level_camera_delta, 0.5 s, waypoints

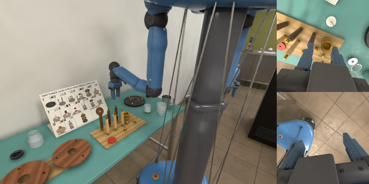R 726 488 1037, 0 100 0, 100 0 8, 94. L -162 462 943, -2 100 2, 52 0 85, 44. Base. Camera 662, 0 41 91, 100 -1 0

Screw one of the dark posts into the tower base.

R500500500 L419505369499465498500 B500500500
